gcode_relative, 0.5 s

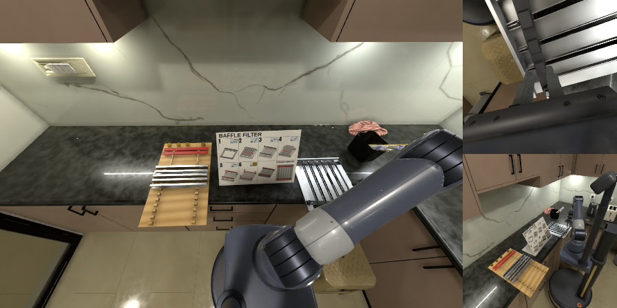R 304 -455 60, 0 0 -100, 100 0 0, 23. Base. Head 0 52. Camera 16 152 787, 62 0 -78, 0 -100 0

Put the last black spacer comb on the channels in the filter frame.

G91 G1 X0.6 Y1.0 Z-24.6 A0.1 B0.0 C-1.0 S23.3
